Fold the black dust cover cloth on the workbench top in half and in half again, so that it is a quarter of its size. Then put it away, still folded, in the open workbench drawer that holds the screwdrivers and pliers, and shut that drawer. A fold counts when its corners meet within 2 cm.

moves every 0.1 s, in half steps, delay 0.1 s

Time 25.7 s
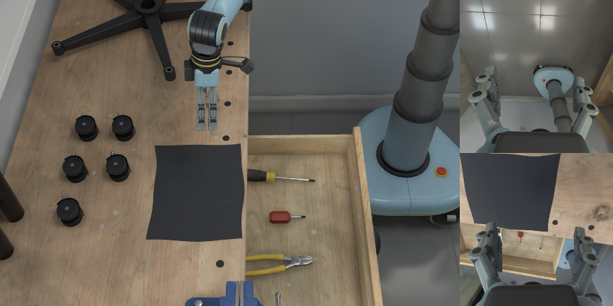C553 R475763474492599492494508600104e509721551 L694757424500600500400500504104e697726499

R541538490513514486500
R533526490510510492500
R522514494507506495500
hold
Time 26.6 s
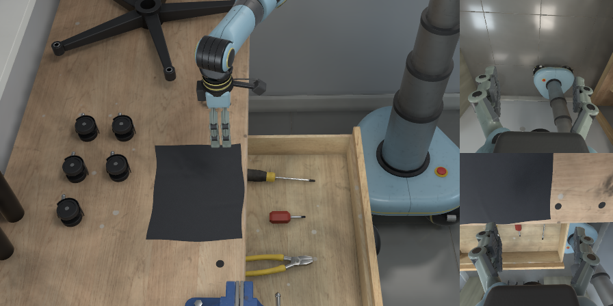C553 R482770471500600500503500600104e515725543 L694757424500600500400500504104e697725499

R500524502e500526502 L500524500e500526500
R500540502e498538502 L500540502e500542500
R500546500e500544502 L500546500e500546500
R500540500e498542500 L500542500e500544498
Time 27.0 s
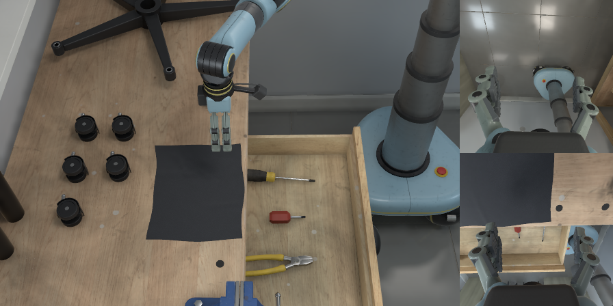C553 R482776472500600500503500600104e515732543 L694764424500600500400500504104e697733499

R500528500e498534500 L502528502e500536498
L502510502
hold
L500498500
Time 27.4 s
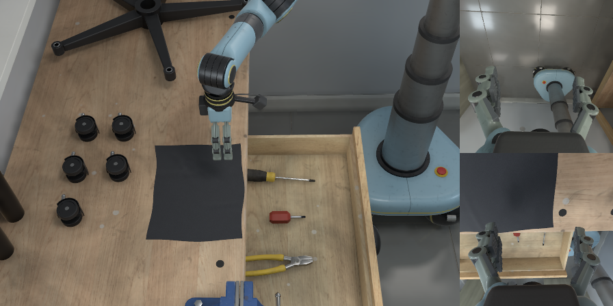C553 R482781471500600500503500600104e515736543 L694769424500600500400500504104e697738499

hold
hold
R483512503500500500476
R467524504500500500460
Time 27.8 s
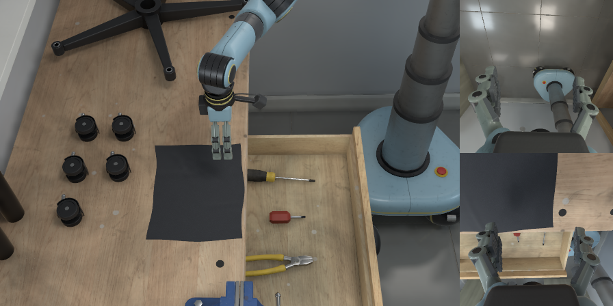C553 R482782471500600500503500600104e515736542 L694769424500600500400500504104e697738499

R451534502500500500460
R445538501498502500460
R447542502498502500460
R453542501500500502472
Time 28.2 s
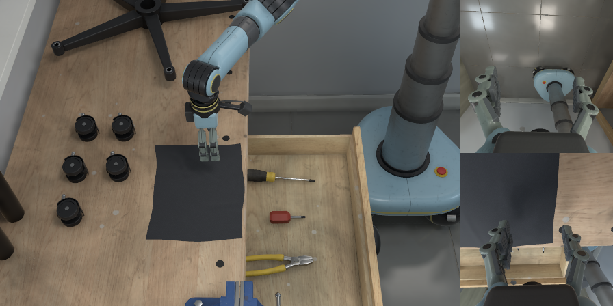C553 R470791472501600500504500600055e516732536 L694769424500600500400500504104e697738499

R469542500
R484542499
R492532498
R498520500
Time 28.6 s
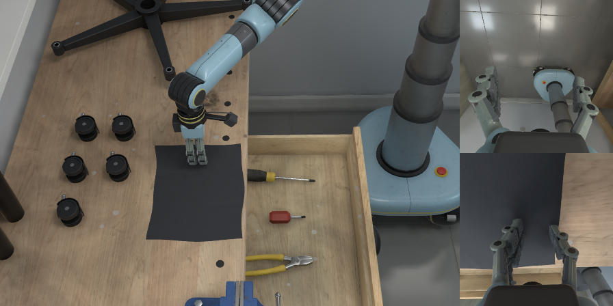C553 R465799472501600500503500600042e518728530 L694769424500600500400500504104e697738499

R500516502
hold
hold
R499510526
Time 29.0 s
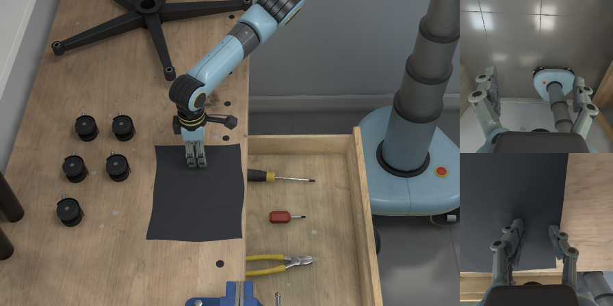C553 R465799472500600500503500600042e518728529 L694769424500600500400500504104e697738499

R500506551
R502506564
R504506564
R504506562
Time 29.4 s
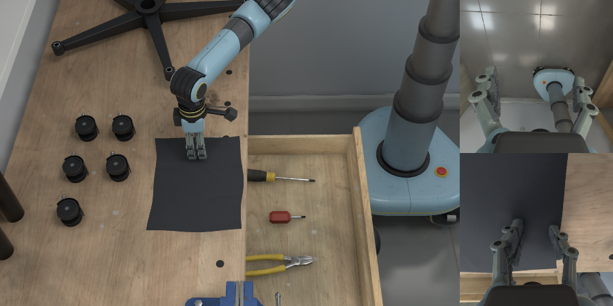C553 R465799482499600499503501600042e512736548 L694769424500600500400500504104e697738499

R502506560
R502506560
R502506562
R504506562
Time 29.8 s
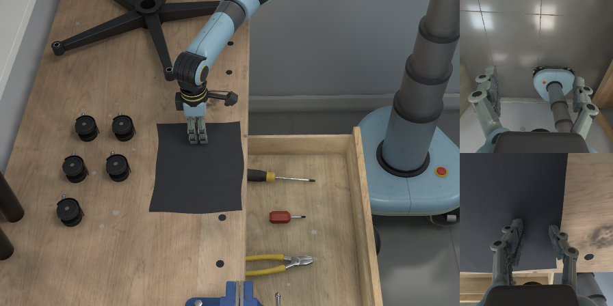C553 R466799496499600499503501600042e505732564 L694769424500600500400500504104e697738499

R505504558
R505492538
R505474515500500498497
R520458502
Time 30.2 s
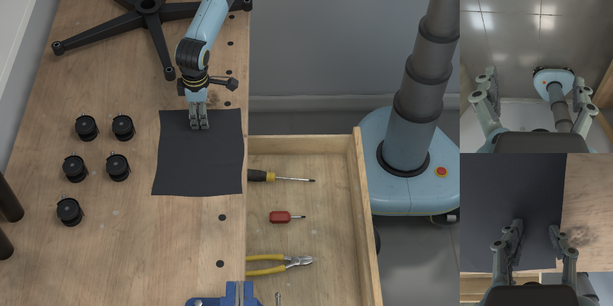C553 R466798504500600500504500600042e500723574 L694769424500600500400500504104e697738499

R541452500
R563452500504500499500
R575454501509500498500
R565464501511500498500
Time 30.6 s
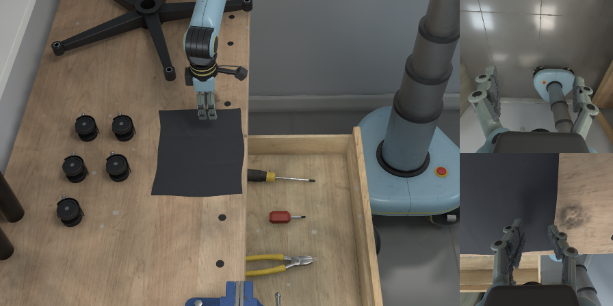C553 R478787503500600502503498600039e495707576 L694769424500600500400500504104e697738499

R545474501509502498500
R524486501
R508496502
hold
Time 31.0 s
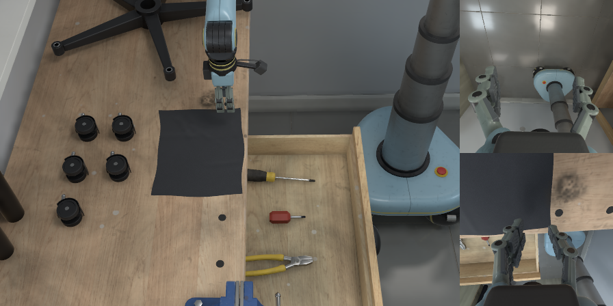C553 R484783503500600506504494600039e495706576 L694769424500600500400500504104e697738499

hold
R506518511502498498495
R512538521
R514550523
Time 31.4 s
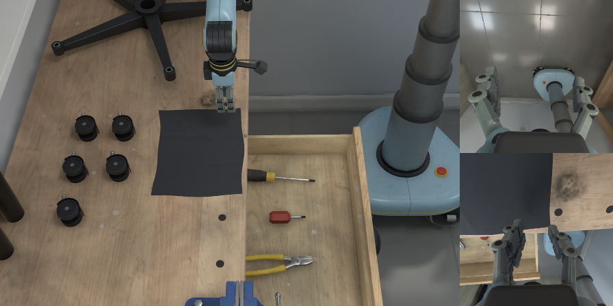C553 R486788505501600507503493600034e496708577 L694769424500600500400500504104e697738499

R510552520498498502500
R507546514494498501500
R503536507492500500500
R502526502492500500500
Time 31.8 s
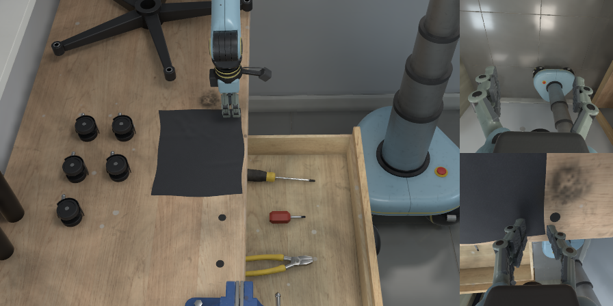C553 R487797508501600504503496600034e496710579 L694769424500600500400500504104e697738499

R500516500494500501500
R500510502
hold
hold
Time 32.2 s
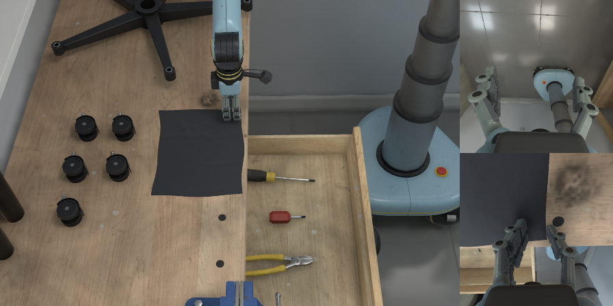C553 R487799508500600500503500600033e496709580 L694769424500600500400500504104e697738499

hold
R500506502500500500490
R500506498500500500490
R501504496500500500490
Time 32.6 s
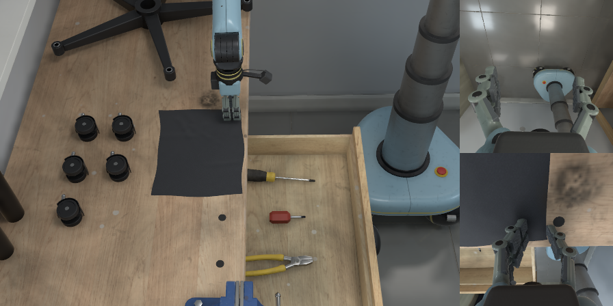C553 R487799508500600500503500600031e496709580 L694769424500600500400500504104e697738499

R501506496500500500490
R501506496502500500490
R501506496502500498490
R499504496
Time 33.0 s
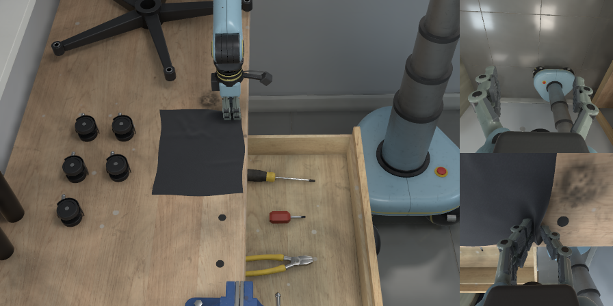C553 R487799506500600499503501600012e497714580 L694769424500600500400500504104e697738499

R501504496502500500495
R501504494502500500495
R501504494
R499500494
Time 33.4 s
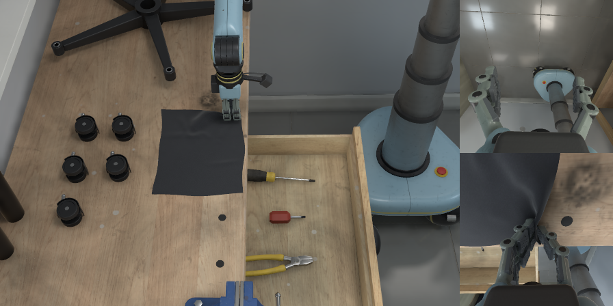C553 R487799504500600500503500600003e498719579 L694769424500600500400500504104e697738499

R500492492
R500478478
R500466469
R500476478
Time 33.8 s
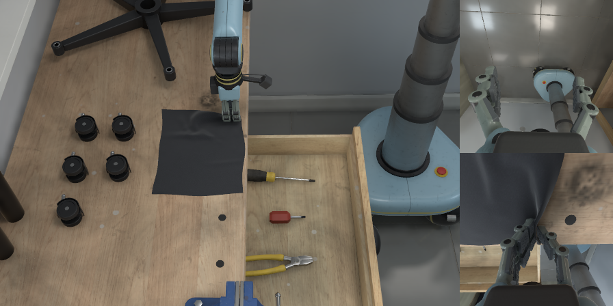C553 R487796501500600500503500600003e500723577 L694769424500600500400500504104e697738499

hold
R500500500
hold
hold
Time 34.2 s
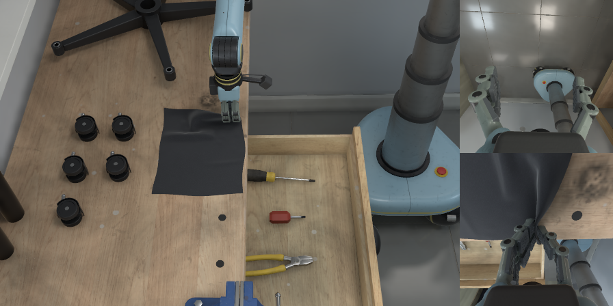C553 R487794499500600500502500600003e500724576 L694769424500600500400500504104e697738499

hold
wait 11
R502492482
R502486462
R501484445
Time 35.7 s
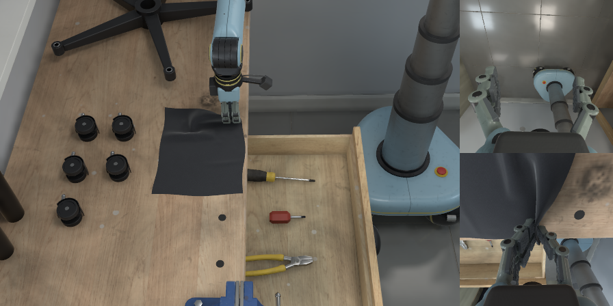C553 R487792493501600500502500600003e503729572 L694769424500600500400500504104e697738499

R503484435
R502486427
R501490423
R501494423
